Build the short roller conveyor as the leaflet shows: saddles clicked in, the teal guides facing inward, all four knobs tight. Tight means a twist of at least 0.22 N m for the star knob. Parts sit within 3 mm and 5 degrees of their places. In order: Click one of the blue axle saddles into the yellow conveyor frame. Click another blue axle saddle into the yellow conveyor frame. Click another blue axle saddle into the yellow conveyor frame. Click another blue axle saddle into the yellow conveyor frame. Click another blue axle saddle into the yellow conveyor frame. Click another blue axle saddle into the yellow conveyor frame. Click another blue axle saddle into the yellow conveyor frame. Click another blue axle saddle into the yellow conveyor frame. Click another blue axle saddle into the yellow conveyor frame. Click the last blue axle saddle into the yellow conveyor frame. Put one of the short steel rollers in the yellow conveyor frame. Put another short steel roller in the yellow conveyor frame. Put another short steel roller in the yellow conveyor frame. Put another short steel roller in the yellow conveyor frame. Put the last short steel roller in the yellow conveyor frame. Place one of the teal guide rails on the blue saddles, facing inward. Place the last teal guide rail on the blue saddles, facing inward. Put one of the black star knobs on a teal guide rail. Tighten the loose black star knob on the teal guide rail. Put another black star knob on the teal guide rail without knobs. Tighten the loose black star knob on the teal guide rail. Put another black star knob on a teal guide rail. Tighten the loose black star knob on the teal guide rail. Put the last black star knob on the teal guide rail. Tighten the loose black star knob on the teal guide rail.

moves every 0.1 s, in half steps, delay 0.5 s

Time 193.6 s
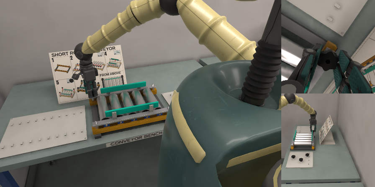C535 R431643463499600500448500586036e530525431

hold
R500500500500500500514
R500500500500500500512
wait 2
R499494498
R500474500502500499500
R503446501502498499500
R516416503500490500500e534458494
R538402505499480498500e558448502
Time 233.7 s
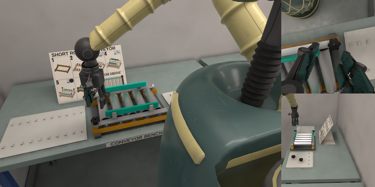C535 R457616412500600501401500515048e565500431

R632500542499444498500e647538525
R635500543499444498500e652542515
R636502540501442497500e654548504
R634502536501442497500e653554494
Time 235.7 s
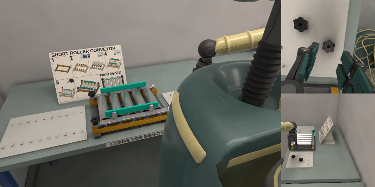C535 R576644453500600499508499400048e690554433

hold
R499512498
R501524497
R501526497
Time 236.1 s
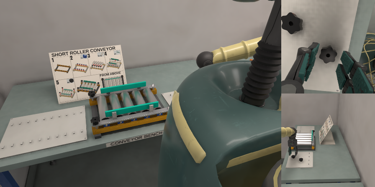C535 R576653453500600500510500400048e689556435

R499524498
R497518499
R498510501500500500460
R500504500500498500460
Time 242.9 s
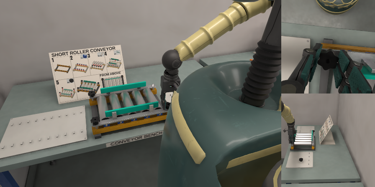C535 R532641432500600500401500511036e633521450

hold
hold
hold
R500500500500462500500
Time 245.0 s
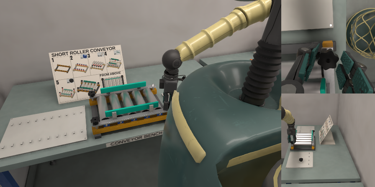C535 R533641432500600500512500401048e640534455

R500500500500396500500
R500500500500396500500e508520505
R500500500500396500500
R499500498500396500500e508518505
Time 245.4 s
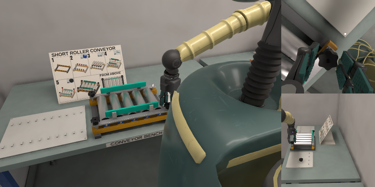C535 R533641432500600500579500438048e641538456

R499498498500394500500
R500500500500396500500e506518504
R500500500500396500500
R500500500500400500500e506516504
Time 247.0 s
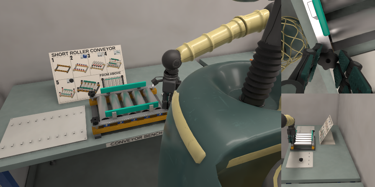C535 R533641432500600500546500589036e644546458

R499500498500604500500e497486497
R499500498500604500500e492486496
R499500498500606500500
R499500498500604500500e494482496
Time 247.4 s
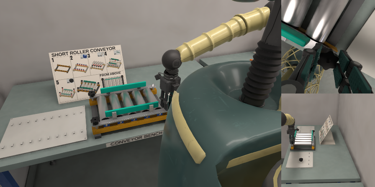C535 R533641432500600500595500531036e643543458

R499500498500604500500e496486495
R499500498500604500500e494486496
R499500498500606500500
R499500498500606500500e492478495
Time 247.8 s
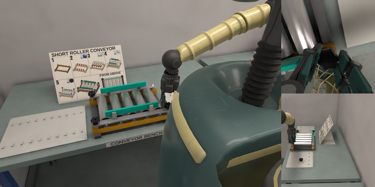C535 R533641432500600500589500454036e641539457

R499500498500604500500
R499500498500604500500e491480493
R499500498500604500500e491482493
R499500498500604500500e491480493
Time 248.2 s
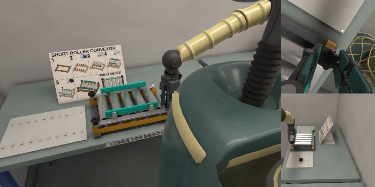C535 R533642432500600500530500405036e640535455

R499500498500604500500e488476491
R500500500500606500500e488476491
R500500500500606500500e486474490
R500500500500604500500e486474490
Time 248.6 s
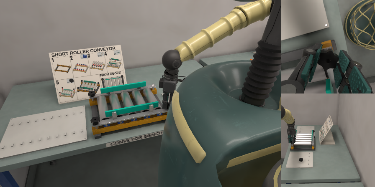C535 R533642432500600500454500411036e638531454

R500500500500604500500e485472488
R500500500500604500500e483472487
R500500500500600500500e484472486
R500500500500592500515e484474486
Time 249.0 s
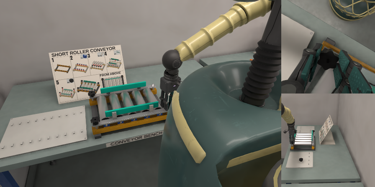C535 R533642432500600500404500470036e636525452

R500500500500560500512
R500500500500524500500
hold
hold
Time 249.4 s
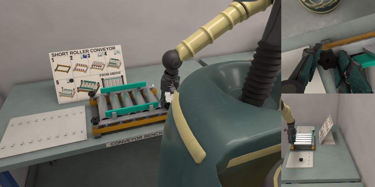C535 R532642432500600500411500545036e633519449

hold
R499500498500462500500e507514508
R499500498500424500500e514526514
R500500500500404500500e516530514
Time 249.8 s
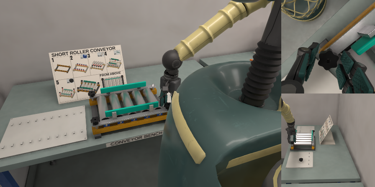C535 R533642432500600500427500568048e631517448

R498500501500398500500e515530512
R498500501500396500500e515530512
R500500500500396500500e513528512
R500500500500396500500e512526510
R500500500500396500500e510526509
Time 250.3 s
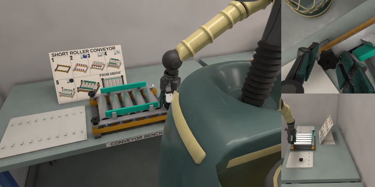C535 R533642432500600500407500537048e634521450

R499500498500396500500e510526509
R500500500500396500500e510524509
R500500500502396499500e509522507
R498500501500396500500
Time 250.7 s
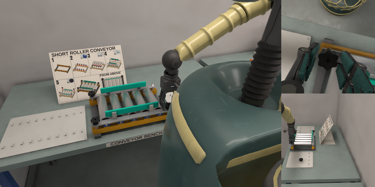C535 R532642432500600500408500460048e637527453

R497500499500396500500e509522507
R499500498500396500500
R500502500500396500500e509522507
R500500500500396500500
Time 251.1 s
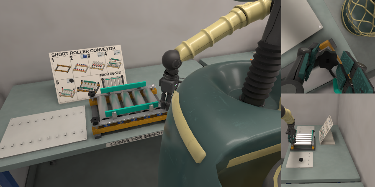C535 R533642432500600500463500407048e639532455

R500500500500394500500e508520505
R499500498500396500500e509522507
R500500500500396500500
R500500500500396500500e506516504
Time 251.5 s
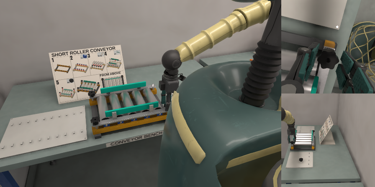C535 R533642432500600500540500408048e640537456

R497500499500396500500e506522506
R498500501500396500500
R499498503500396500500e506516504
R500500500500396500500
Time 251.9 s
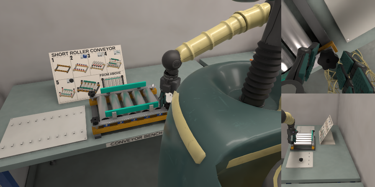C535 R533642432500600500593500464048e642540457

R499502498500396500500e506518504
R499500498500400500500
R499500498500410500460e503514503
R499500498500444500460
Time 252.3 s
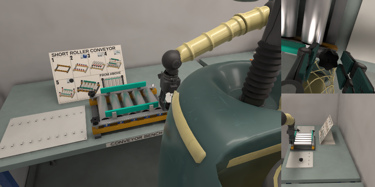C535 R532642432500600500591500541048e643544458

R500500500500480500460
R500500500500496500490
R500500500500504500490
R500500500500536500490
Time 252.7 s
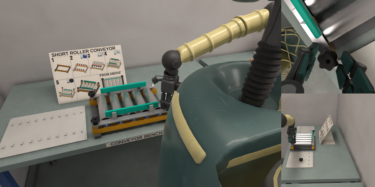C535 R532642432500600500538500593048e644547459

R500500500500572500490e497492499
R500500500500594500500
R499500498500600500500e497488497
R499500498500604500500e497490497
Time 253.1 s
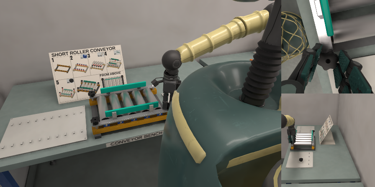C535 R532642432500600500522500598036e644548459

R499500498500604500500
R499500498500604500500e492484496
R499500498500604500500
R499500498500604500500e497486497
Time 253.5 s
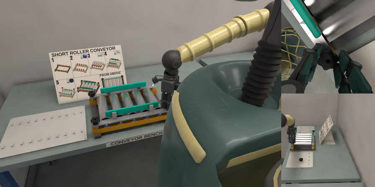C535 R533642432500600500569500572036e643545458

R499500498500604500500
R499500498500604500500e494484496
R499500498500604500500e494486496
R499500498500606500500e494484496
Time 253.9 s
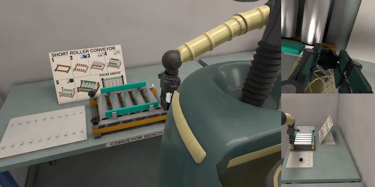C535 R533642432500600500600500502036e642541457

R499500498500606500500
R499500498500604500500e494480494
R497500499500604500500e494484496
R498500501500604500500e492482495
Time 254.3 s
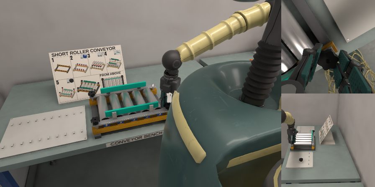C535 R533642432500600500572500431036e641538456

R498500501500604500500e489480493
R498500501500606500500e491478493
R498500501500606500500e488476491
R498500501500604500500e488476491
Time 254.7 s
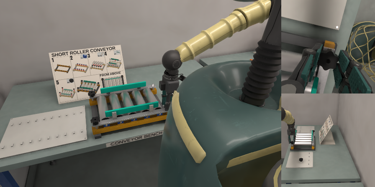C535 R533642432500600500501500400036e639534455

R498500501500604500500e488476491
R498500501500604500500e488474490
R498500501500604500500e488474490
R500500500500604500500e485472488
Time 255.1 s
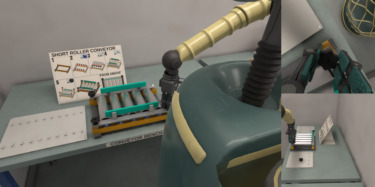C535 R533642432500600500430500429036e637529453

R500500500500600500500e485472488
R500500500500592500514e485474488
R500500500500562500512
hold
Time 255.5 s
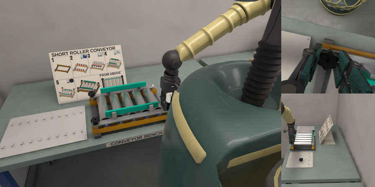C535 R532642432500600500400500499036e634523451

hold
R500498500500500500500
hold
hold
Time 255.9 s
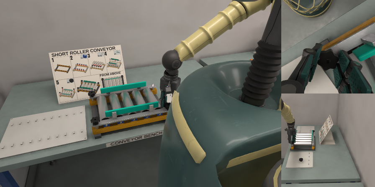C535 R532642432500600500423500564041e631518449

R498500501500462500500e506514506
R498500501500422500500e513526512
R500500500500404500500e516530514
R500500500500398500500e517530513
R500500500500396500500e515530512
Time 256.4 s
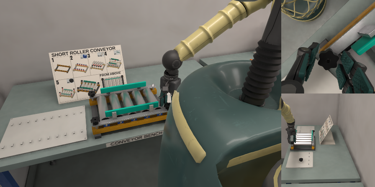C535 R533642432500600500427500568048e631518449

R500502500500396500500e512528510
R500500500500396500500e512526509
R499500498500396500500e510526509
R499500498500396500500e510524509
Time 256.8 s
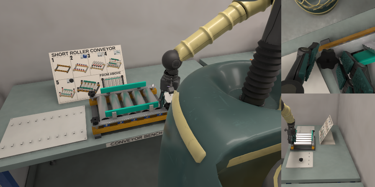C535 R532642432500600500402500518048e635524451

R500500500500396500500
R498500501500396500500e509522507
R498500501500396500500
R500500500500396500500e509522507
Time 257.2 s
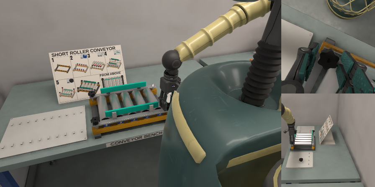C535 R533642432500600500418500443048e637529453

R499498498500396500500e512524509
R499500498500396500500
R500502500500396500500e506518506
R497502499500396500500e509522507
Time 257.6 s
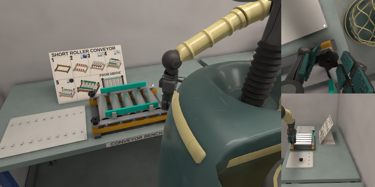C535 R532642432500600500483500402048e639534455

R499500498501396502500
R500500500500396500500e506514504
R500498500500396500500e506520506
R500500500500396500500
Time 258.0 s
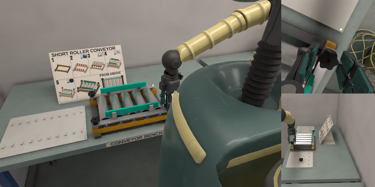C535 R533642432500600500558500418048e641538457

R500500500500396500500e506516504
R499500498500394500500
R498500501500394500500e506518504
R500500500500396500500
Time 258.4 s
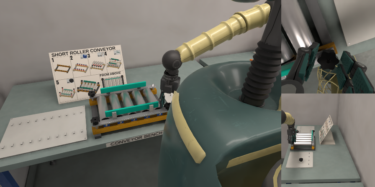C535 R533642432500600500599500483048e642542458

R500500500500402500500e503516503
R498500501500412500460
R498502501500444500460
R500500500500478500460
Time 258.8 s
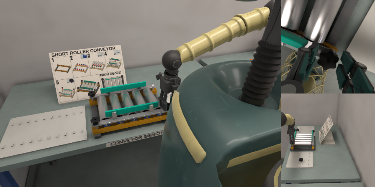C535 R533642432500600500581500558048e643545458

R502500499500496500490e504506501
R503500501500506500490e504506501
R503500501500536500490e499498498
R503500501500572500490e499490496
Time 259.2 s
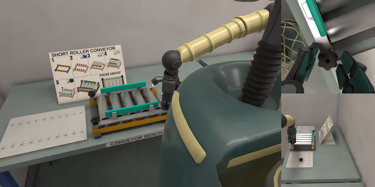C535 R532642432500600500526500597038e643547459

R503500501500594500500e499488496
R502500499500604500500e499488496
R502500499500606500500
R501500497500608500500e494484496
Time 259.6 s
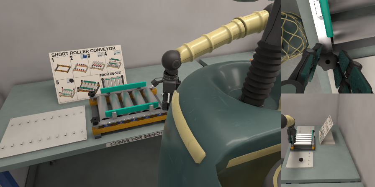C535 R532642432500600500526500597036e644548459

R501500497500608500500
R499500498500606500500e495486498
R499500498500606500500
R499500498500606500500e494484496
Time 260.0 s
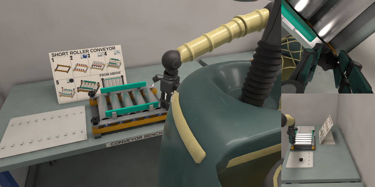C535 R532642433500600500581500558036e643545458

R499500498500608500500e494486496
R497500499500606500500
R497500499500606500500e490482495
R497500499500606500500
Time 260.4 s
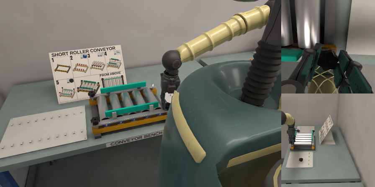C535 R533642433500600500599500483036e642541457

R496500499500608500500e492484496
R496500501500608500500
R496500501500606500500e490480495
R494500502500606500500
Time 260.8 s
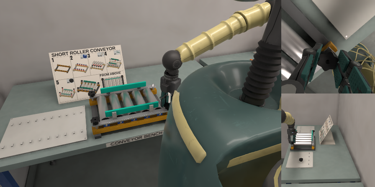C535 R533642432500600500558500418036e641537456

R495500504500606500500e489480493
R495500504500606500500e491482493
R495500504500606500500e489480493
R498500505500606500500e488476491
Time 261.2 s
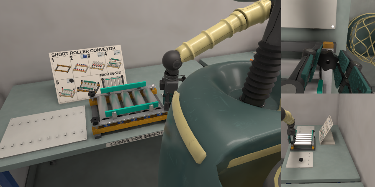C535 R533642432500600500482500402036e639533455

R498500505500606500500e488474491
R498500505502606499500e488474491
R498500505502606499500
R500500506502602499500e484470486
